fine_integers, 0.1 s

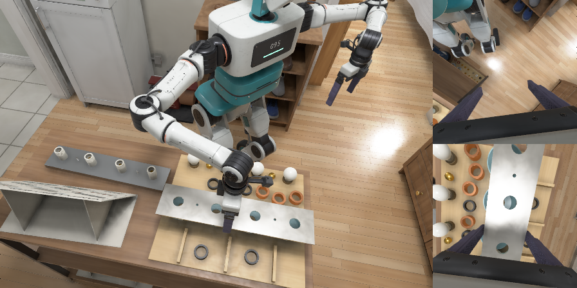R 468 -430 117, 1 -1 -100, 69 -72 1, 110. L 345 250 163, 0 0 -100, 0 100 0, 128. Base. Camera 714 -695 935, -47 38 -79, 59 81 3
46758,-42988,11675,29027,11627,14,10978,34521,24971,16263,23,-31404,12,12800,0,0,0

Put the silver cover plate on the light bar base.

42905,-40269,11875,29111,11733,-9,9978,34453,25017,16248,23,-31417,15,12800,4,-3,-2
